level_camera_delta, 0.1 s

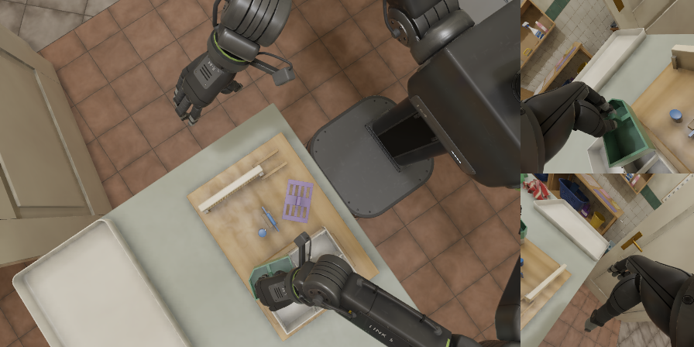R -76 607 176, 0 100 0, -82 0 -57, 81, tips 13 -10 103, 18 89 104, 3 90 105, -11 90 102, -24 88 86. L 23 809 -152, 0 100 0, 91 0 41, 4, tips 11 -27 104, 20 -43 106, 3 -45 105, -9 -36 47, -18 -35 43. Base. Camera 963, 0 100 9, 100 0 0

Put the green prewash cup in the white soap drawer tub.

R500500500500500500500 L509501492499484500496t505470485i495519490m502512493r500501500l500500500 B500500500
